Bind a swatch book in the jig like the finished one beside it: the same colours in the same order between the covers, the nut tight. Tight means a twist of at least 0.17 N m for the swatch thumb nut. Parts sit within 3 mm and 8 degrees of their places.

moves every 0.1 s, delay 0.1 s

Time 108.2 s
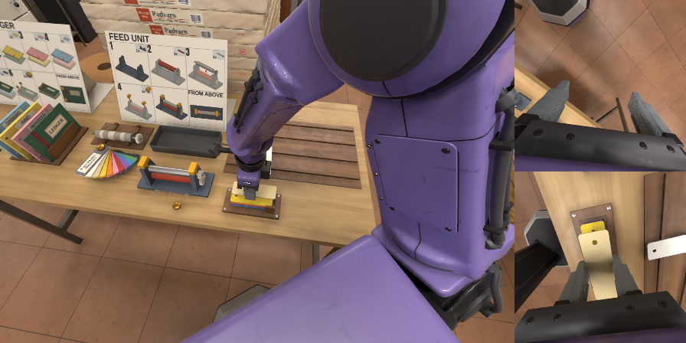C556 R496635322498600501514499599039e522507285 L372590256499600502411500455094e442499228 E473556

R498509500
hold
hold
hold
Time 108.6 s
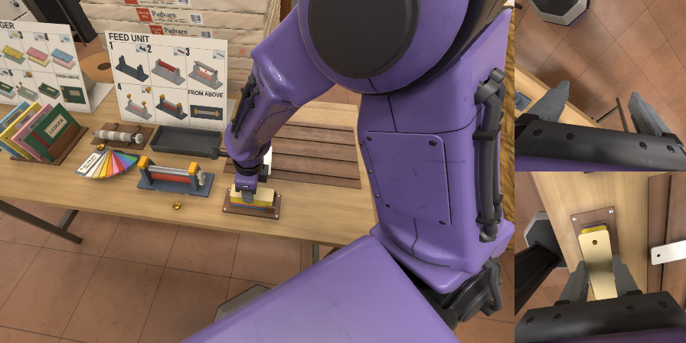C556 R495637322498600501514499599039e521509287 L371590256499600502411500455094e442499228 E473556

R500500499
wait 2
R499501500
R499502500
R499503500500499500500
R500504500
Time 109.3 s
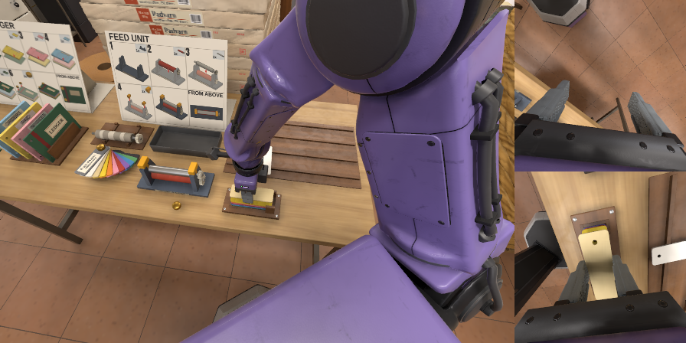C556 R495637321498600501514499599039e520509287 L371590256499600502411500455094e442499228 E473556

R500504500
R500504500
R500504500
R500505499
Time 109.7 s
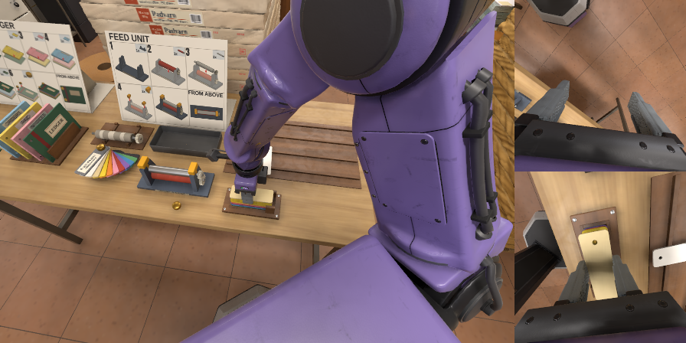C556 R495639321498600501513499599039e520510288 L371590256499600502411500455094e442499228 E473556

R500506499
R500507500
R500507500
R501507500
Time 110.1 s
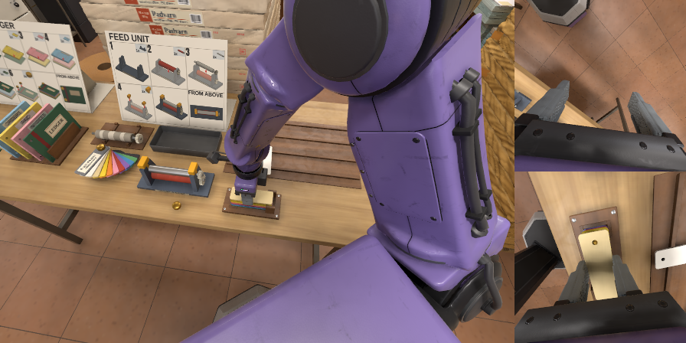C556 R495641321498600501513499599039e519511289 L371590256499600502411500455094e442499228 E473556

R501506500
R501505500
R500503500
hold
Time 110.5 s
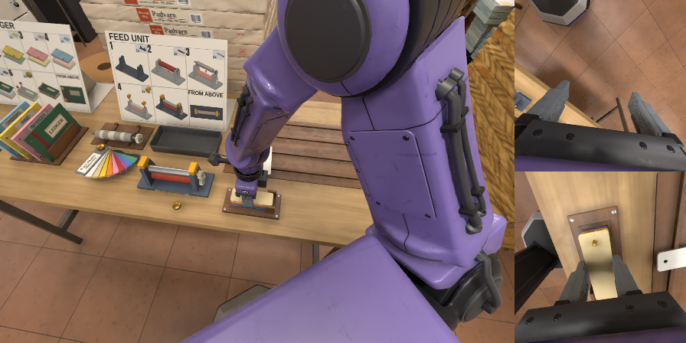C556 R495643321498600501513499599039e518512291 L371590256499600502411500455094e442499228 E473556

hold
hold
R500500500500500500514
R500500500500500500510
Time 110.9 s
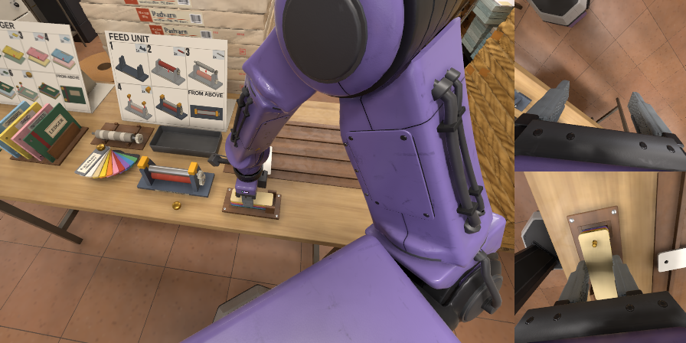C556 R495643321498600501513499599041e518512291 L371590256499600502411500455094e442499228 E473556

hold
hold
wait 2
R500494500
R501487501
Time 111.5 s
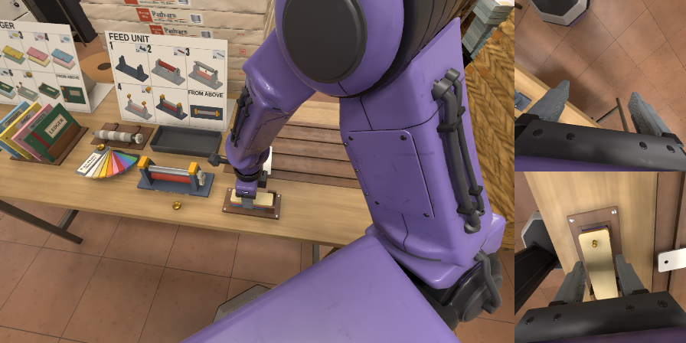C556 R495643321498600501513499599049e518512291 L371590256499600502411500455094e442499228 E473556

R503480506500498500500
R505478512500495500500
R506483517500488500500
R506490519500483500500
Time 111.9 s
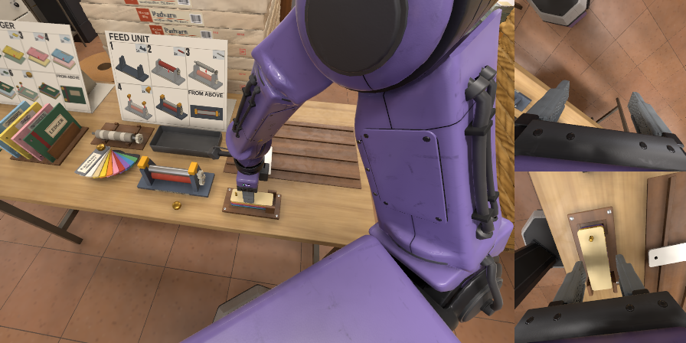C556 R496637324498600501510499600049e521509289 L371590256499600502411500455094e442499228 E473556

R505496518500479500500
R506499517500477499500
R506500517500477499500
R506501517500477500500
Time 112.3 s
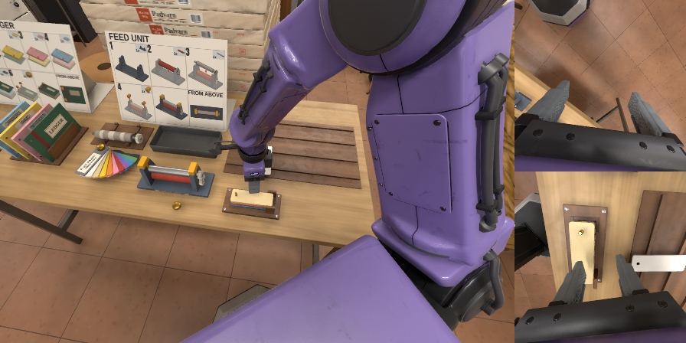C556 R498635330498600501486499599049e525509292 L371590256499600502411500455094e442499228 E473556

R506501517500477500500
R506501518500477500500e515505518
R506501517500477500500e515505517
R505501517500477500500e515505517
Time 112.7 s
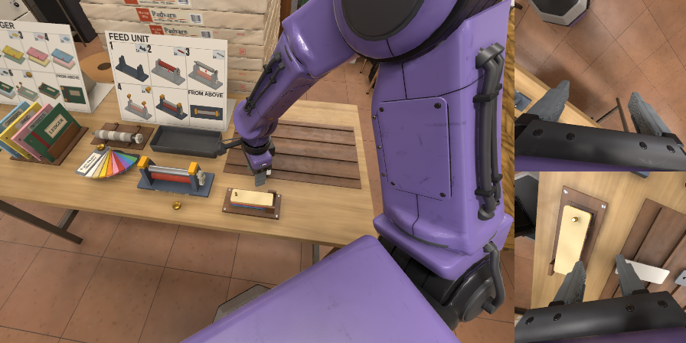C556 R501636336498600500459499591049e529510298 L371590256499600502411500455094e442499228 E473556

R506501517500477500500
R505501517501477500500
R506501517501477500500
R506501517500477500500
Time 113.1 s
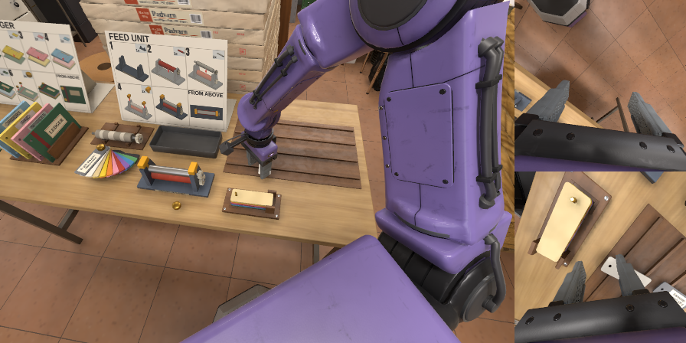C556 R503636342498600499436499577049e534512304 L371590256499600502411500455094e442499228 E473556

R506501517500477500500
R506501517500477500500
R506502517500477500500
R505502518500478500500
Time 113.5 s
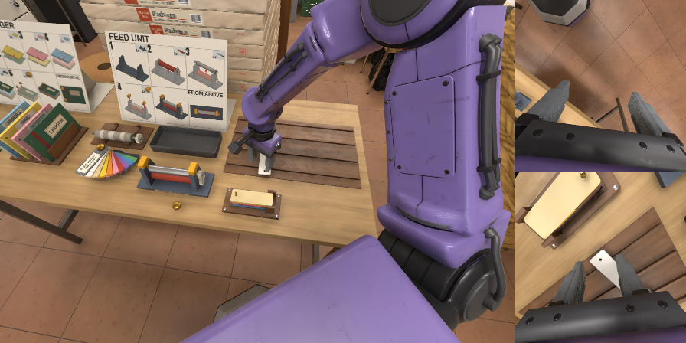C556 R505636348498600499418499557049e539514308 L371590256499600502411500455094e442499228 E473556

R505503517500478500500
R505503517501477500500
R506504516501477500500e515511514
R506506516500477500500e515513515
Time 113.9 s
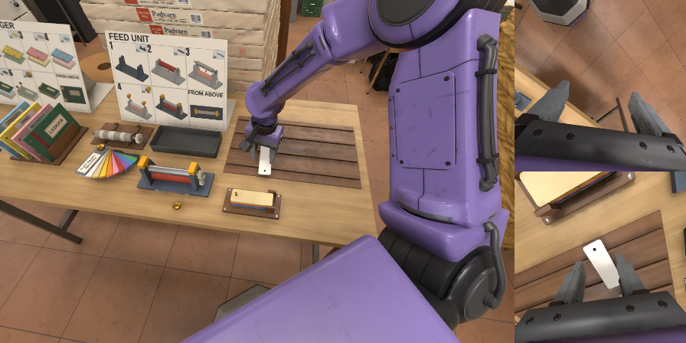C556 R507637354499600499406499533049e543517313 L371590256499600502411500455094e442499228 E473556

R505511516500480500500e512516516
R505516515500483500500
R503521511501489500500
R502524506501494500500
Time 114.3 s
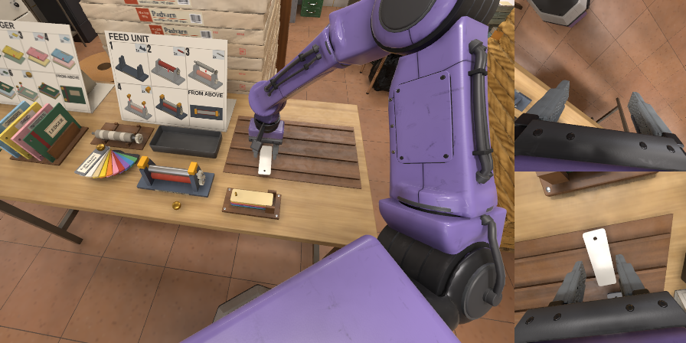C556 R509642360499600498400499509049e547524319 L371590256499600502411500455094e442499227 E473556

R501524502
R500521500
R500515500500500500500
R500510500
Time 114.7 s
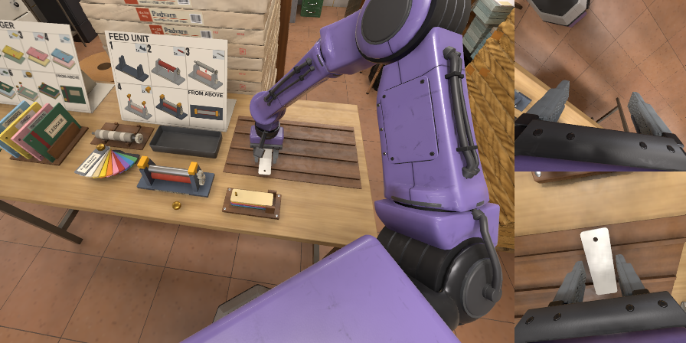C556 R509649361499600498400499507049e546527322 L371590256499600502411500455094e442499228 E473556

hold
hold
hold
hold
R500500500500500500495
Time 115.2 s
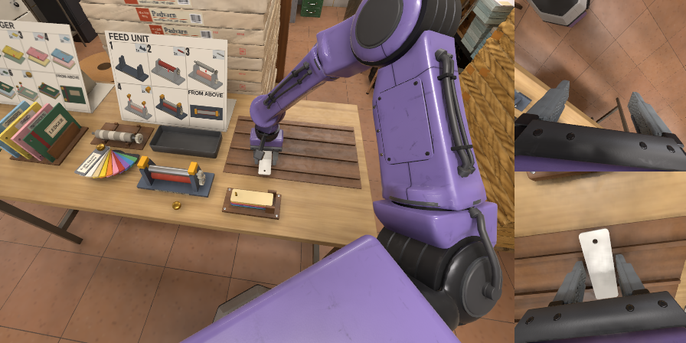C556 R509651361499600498400499507049e545529323 L371590256499600502411500455094e442499228 E473556

hold
R500500500500500500495
hold
R500500500500500500495
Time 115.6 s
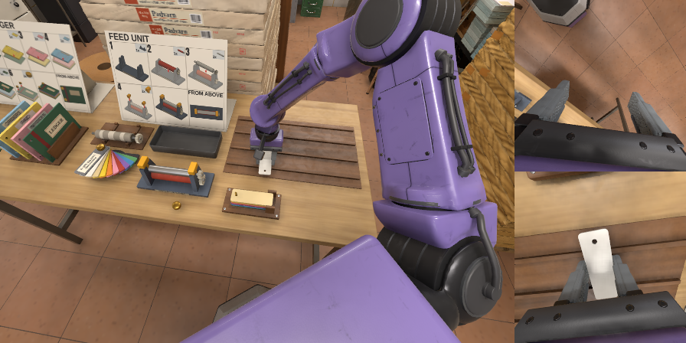C556 R509651361499600498400499507040e545529323 L371590256499600502411500455094e442499228 E473556

hold
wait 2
R500495500
R500489499500501500500
R500481499500504500500
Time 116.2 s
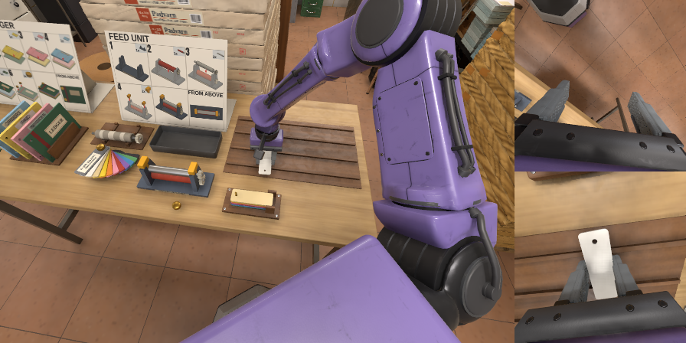C556 R509650361499600498400499507039e545529323 L371590256499600502411500455094e442499228 E473556

R500477499500509500500
R499475498500515500500
R499477496500519500500
R498480493500521500500e497485487
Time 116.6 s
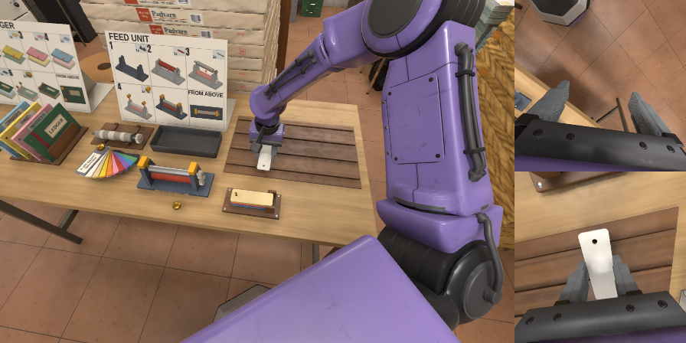C556 R509643360499600499402499519039e545524320 L371590256499600502411500455094e442499228 E473556

R497483490500522500500e496485486
R496485487500523500500e493486485
R495488484500523500500e490486484
R494490482500523500500
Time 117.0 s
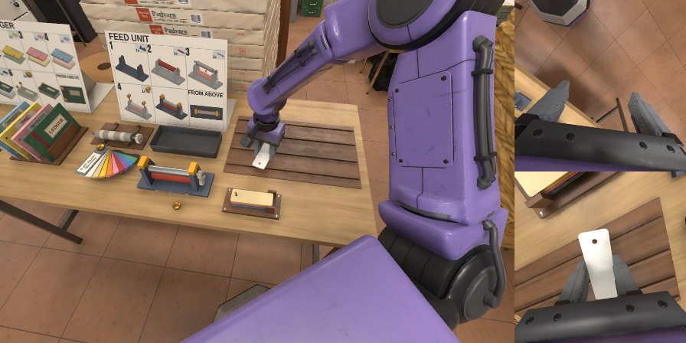C556 R508637356498600499410499543039e544519314 L371590256499600502411500455094e442499228 E473556

R494492481500523500500
R494495480499523500500
R494497480499522500500
R493498480500522500500
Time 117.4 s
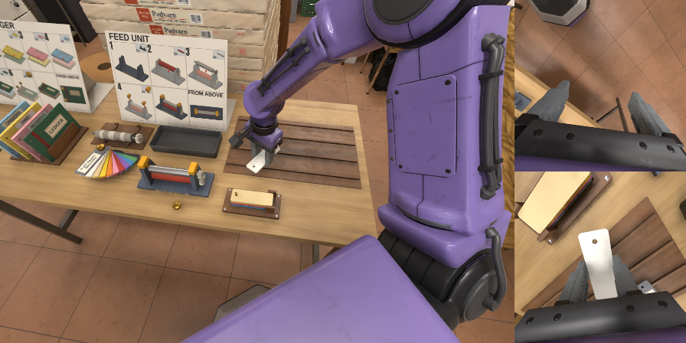C556 R506635349498600500425499566039e540514309 L371590256499600502411500455094e442499228 E473556

R493498480500522500500
R493498480500523500500
R494497480500523500500
R494498479500523500500
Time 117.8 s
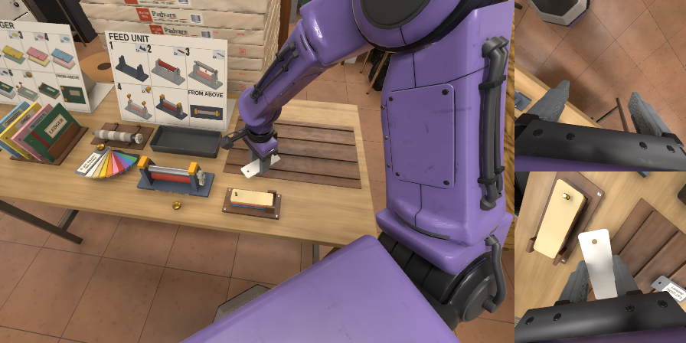C556 R503634342499600500448499585039e533511302 L371590256499600502411500455094e442499228 E473556

R493497480500523500500
R493498479499522500500
R493498480500522500500
R494499480500522500500
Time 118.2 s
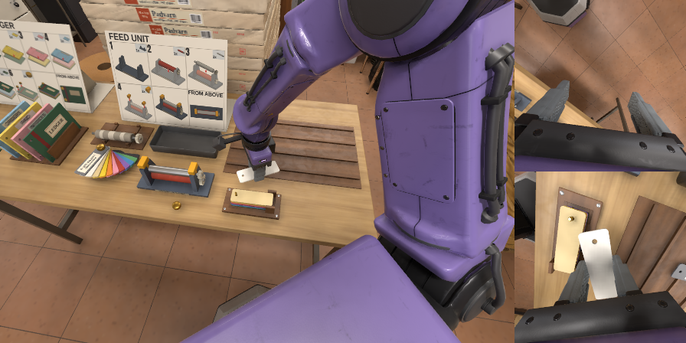C556 R500633334499600500472499596039e528509295 L371590256499600502411500455094e442499228 E473556

R494499480500523500500e491495483
R494499480500523500500
R493500479500522500500
R493501479500519500500
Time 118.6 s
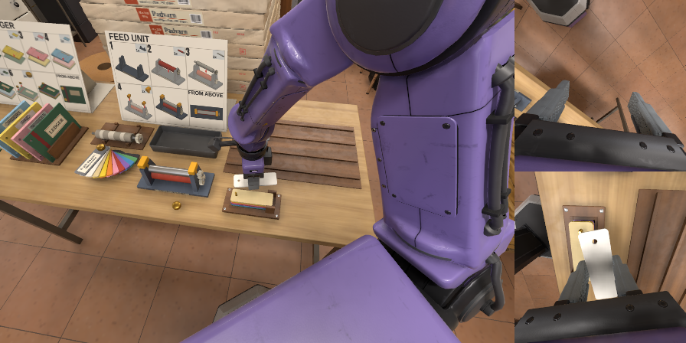C556 R497633328499600501499499600039e525507289 L371590256499600502411500455094e442499228 E473556

R494504480500516500500
R495507484500510501500
R497510489
R499510494
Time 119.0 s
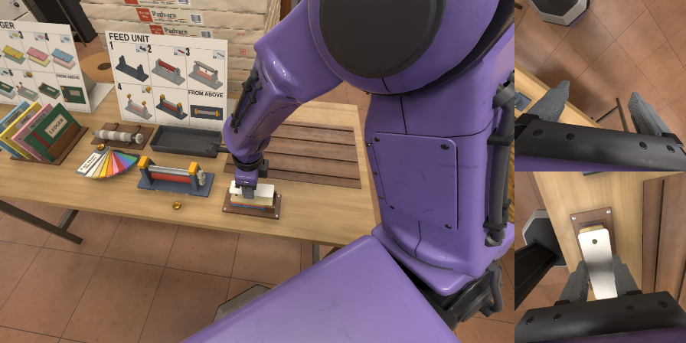C556 R496634322499600502513498599039e522507285 L372590256499600502411500455094e442499228 E473556

R500509498499500500500
hold
hold
hold
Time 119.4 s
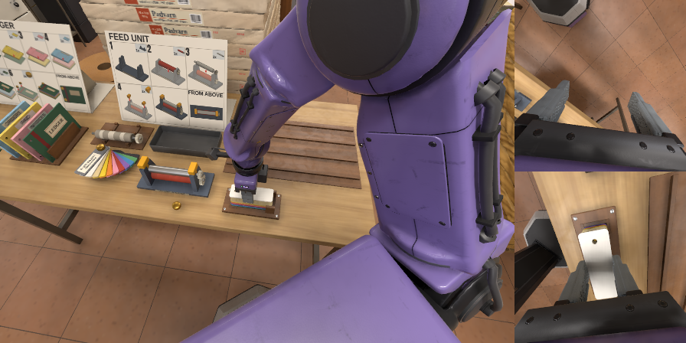C556 R495637321499600501513499599039e521509287 L371590256499600502411500455094e442499228 E473556

hold
R500501500
R500502500
R500503500
R500504500
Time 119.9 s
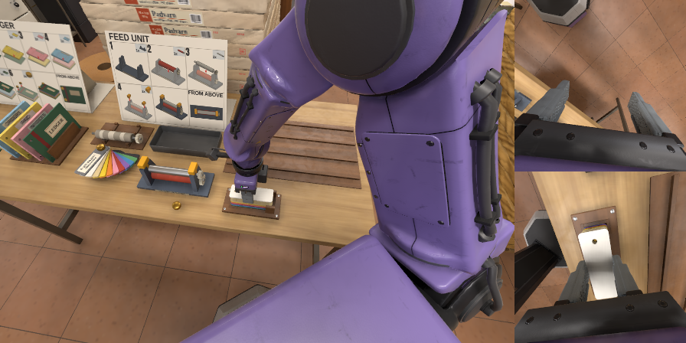C556 R495637321499600501513499599039e520509287 L371590256499600502411500455094e442499228 E473556

R500504500
R500504500
R500505500
R501506500
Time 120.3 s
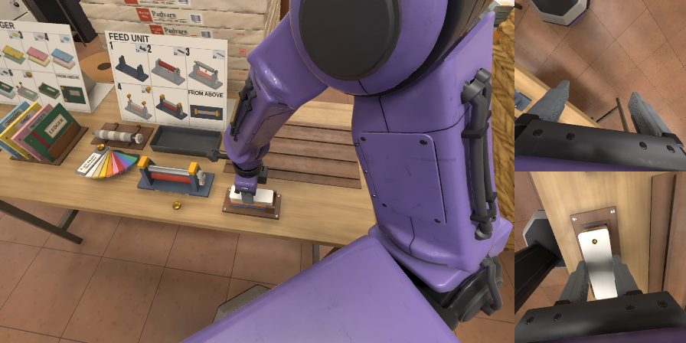C556 R495639321499600501513499599039e520510288 L371590256499600502411500455094e442499228 E473556

R500507500
R500507500
R500506500
R500505500
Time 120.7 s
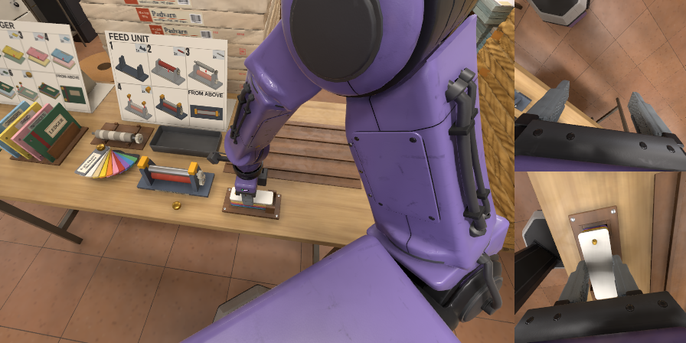C556 R495641321499600501513499599039e519511289 L371590256499600502411500455094e442499228 E473556

hold
hold
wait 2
R500500500500501500514
R500500500500501500510
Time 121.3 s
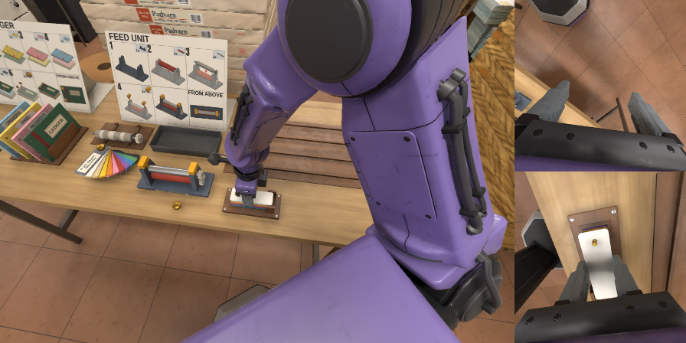C556 R495642321499600501513499599039e518511290 L371590256499600502411500455094e442499228 E473556

hold
hold
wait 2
R500493500
R501486501500499500500
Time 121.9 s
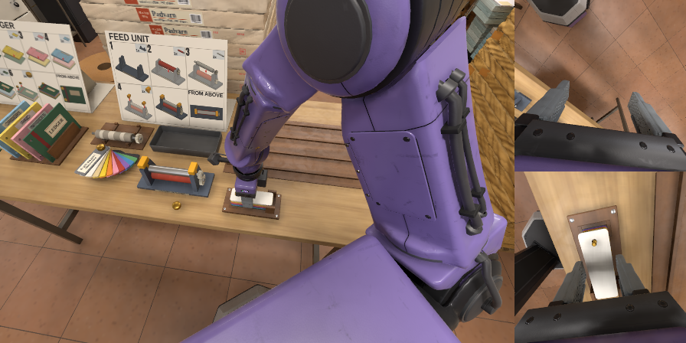C556 R495642321499600501514499599049e518512290 L371590256499600502411500455094e442499228 E473556

R502480509500497500500
R504479518500494500500
R506484529500488500500
R507491535500482500500
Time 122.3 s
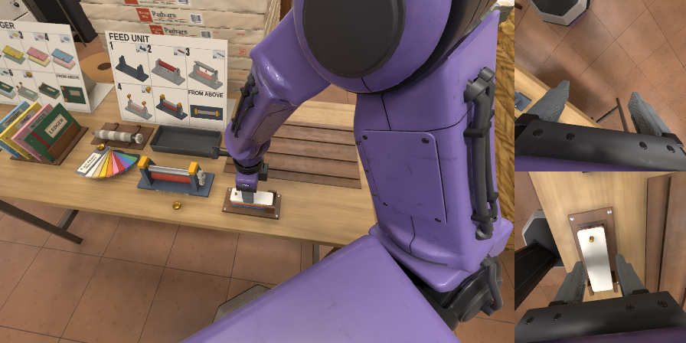C556 R496637324499600501511499599049e521509289 L371590256499600502411500455094e442499228 E473556

R507498538500478500500
R507501538500476500500
R507502538501476500500
R507502538501476500500
